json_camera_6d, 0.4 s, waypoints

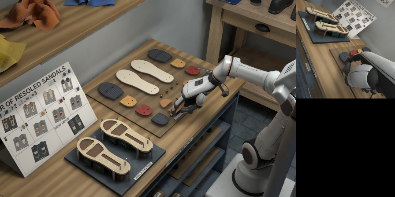R 199 66 1847, -1 76 65, -99 -9 9, 0, tips 46 110 134, 41 157 172, 7 57 91, -14 54 83, -32 53 78. Base. Camera 2130, 2 -75 -66
{"arm": {"position": [0.199, 0.066, 1.847], "rotation": [-0.123, 0.648, -0.751, -0.992, -0.087, 0.088], "gripper": 0.000, "thumb": [0.046, 0.110, 0.134], "index": [0.041, 0.157, 0.172], "middle": [0.007, 0.057, 0.091], "ring": [-0.014, 0.054, 0.083], "little": [-0.032, 0.053, 0.078]}, "base": [0.000, 0.000, 0.000]}

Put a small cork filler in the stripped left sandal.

{"arm": {"position": [0.202, 0.077, 1.855], "rotation": [-0.124, 0.648, -0.751, -0.992, -0.087, 0.088], "gripper": 0.000, "thumb": [0.046, 0.110, 0.134], "index": [0.041, 0.156, 0.172], "middle": [0.007, 0.057, 0.090], "ring": [-0.014, 0.053, 0.084], "little": [-0.031, 0.053, 0.078]}, "base": [0.000, 0.000, 0.000]}
